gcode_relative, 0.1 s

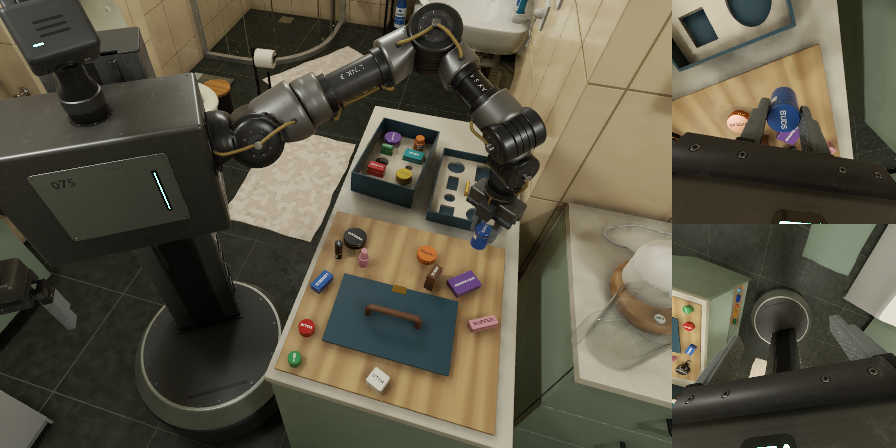R 371 -109 330, 0 0 -100, 0 -100 0, 110. L 243 726 104, 0 0 -100, 91 41 0, 37. Camera 741 224 868, -62 18 -77, 28 96 0

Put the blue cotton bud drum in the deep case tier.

T2 G91 G1 X-9.3 Y1.8 Z7.8 A0.0 B0.0 C0.5 S0.3
